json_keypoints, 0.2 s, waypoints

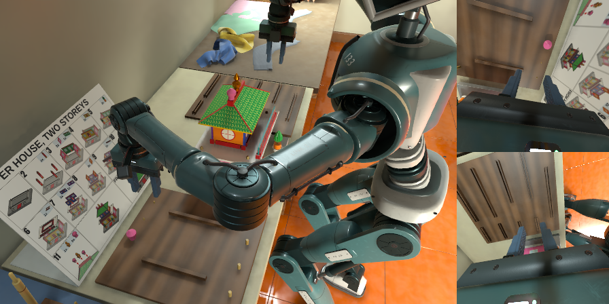R 402 -189 200, 0 0 -100, -98 -20 0, 30. L 445 444 132, 0 0 -100, 98 20 0, 46. Base. Camera -12 853 749, 38 -66 -65, -87 -49 0
{"right": {"points": [402.1, -188.7, 320.1, 427.0, -183.9, 200.2, 377.7, -194.2, 200.1]}, "left": {"points": [445.9, 443.3, 251.6, 477.5, 450.2, 131.5, 413.3, 437.0, 131.7]}, "base": [0.0, 0.0, 0.000]}

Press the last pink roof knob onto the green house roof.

{"left": {"points": [457.2, 481.0, 218.3, 489.4, 488.6, 98.4, 425.3, 475.3, 98.3]}, "base": [0.0, 0.1, 0.000]}
